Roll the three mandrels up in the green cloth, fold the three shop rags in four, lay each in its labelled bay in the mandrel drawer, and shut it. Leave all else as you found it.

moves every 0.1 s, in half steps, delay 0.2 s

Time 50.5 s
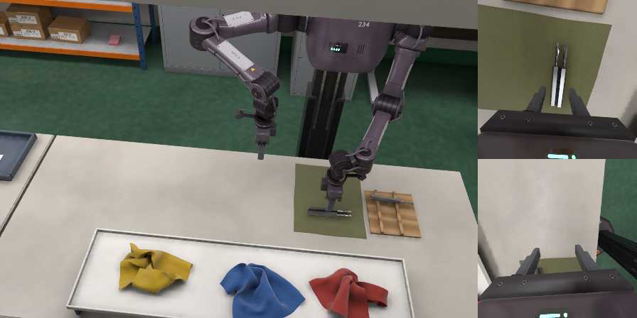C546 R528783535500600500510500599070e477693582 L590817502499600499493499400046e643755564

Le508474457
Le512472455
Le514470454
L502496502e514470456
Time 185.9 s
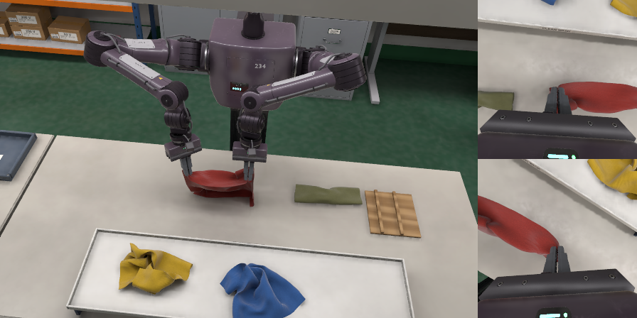C546 R464785503513596477414500450003e396697559 L515785499498596473400500509003e580681512

R497530468487500493500e490540503 L495530466488500501500
R497530466489500495500e490534501 L494532464488500503500
R495532466489500495500e496524498 L497536466486500503500
R495534466489500495500 L499534466488500501500
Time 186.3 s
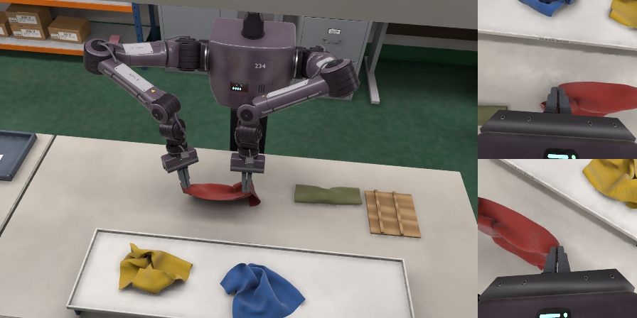C546 R462793495518593468414500450003e394705559 L513794490497593463400500509003e576686510

R497534468489500495500 L499534468490500501500
R497534470491500495500 L499534470490500501500
R499534468491500495500 L499532470490500501500
R499532468492500497500e503530488 L499534470492500501500
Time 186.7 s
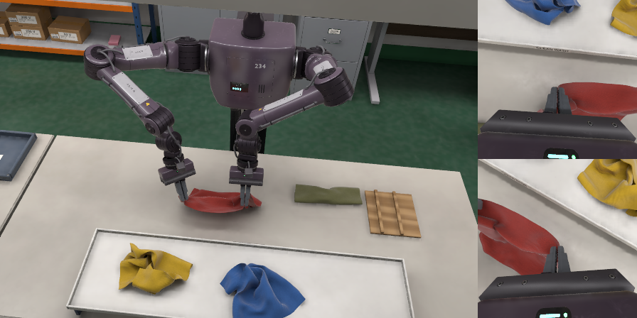C546 R461802487522590462414500450003e393709559 L512802482496590456400500509003e572691508

R497532468494500497500 L497534468492500503500
R497532468493500495500 L499532468492500501500
R497532468491500495500 L499530468490500501500e493534489
R497532470492500497500 L499532468490500501500e503546488
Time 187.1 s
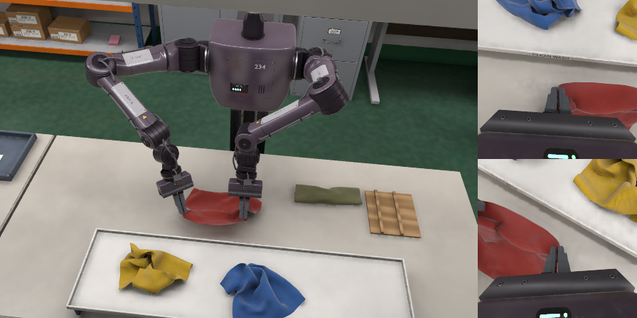C546 R460808480524587458414500450003e394714556 L511809476496587451400500509003e569697506

R499532468492500497500 L499534468492500501500e509556487
R501532470491500495500 L499534468492500503500e511556489
R501530472492500497500 L501532470492500503500e509550493
R500526478494500497500 L502528478492500501500e500538496
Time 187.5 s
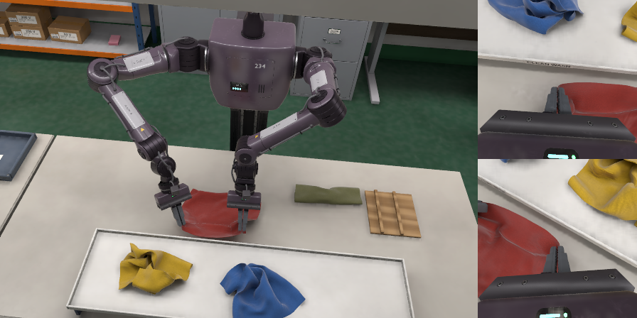C546 R460817472527583452414500450003e396717552 L511817467495584445400500508003e571708503

R499518486 L499516486e496522498
R499506494 L499506494
L502502500498500500500
R502496500
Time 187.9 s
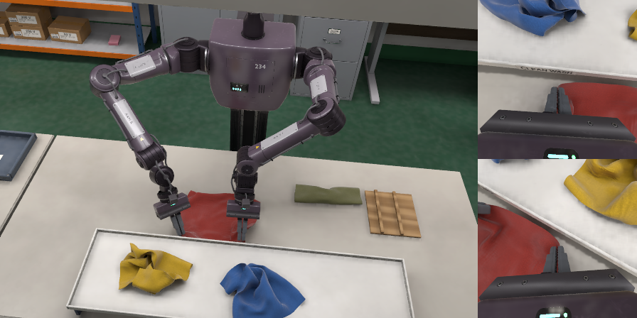C546 R459821469529582451414500450003e397720550 L510821464495582443400500509003e571713503

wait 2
R502498502
hold
R504490502 L502490504
R504478504 L502478504
